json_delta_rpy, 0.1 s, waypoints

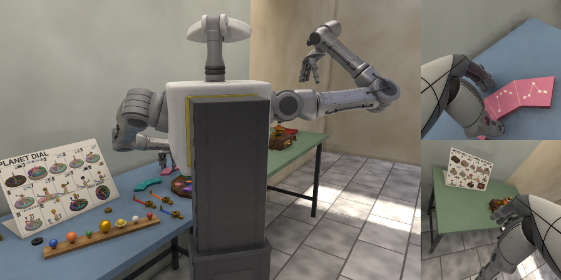R 409 -526 521, 0 0 -100, 100 0 0, 104, tips 9 -10 133, 25 112 135, 7 113 135, -11 113 131. L 741 126 27, 3 -4 -100, -76 -65 0, 65, tips 12 -10 134, 26 -91 135, 7 -92 135, -11 -43 71. Base. Camera -872 199 611, 95 -19 -26, -20 -98 -1

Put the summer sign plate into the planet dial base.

{"right": {"position": {"x": -0.3, "y": 0.0, "z": 0.0}, "rotation": {"roll": 0.0, "pitch": -0.1, "yaw": 0.0}}, "left": {"position": {"x": 0.5, "y": 0.1, "z": -5.5}, "rotation": {"roll": -0.1, "pitch": 0.1, "yaw": -0.3}, "thumb": {"thumb_x": -0.2, "thumb_y": -1.4, "thumb_z": 0.0}, "index": {"index_x": 0.0, "index_y": 0.9, "index_z": 0.0}, "middle": {"middle_x": 0.0, "middle_y": 0.4, "middle_z": 0.0}, "ring": {"ring_x": 0.0, "ring_y": -0.7, "ring_z": -0.4}}, "base": {"forward": 0.1, "left": -0.1, "turn_left": 0.0}}
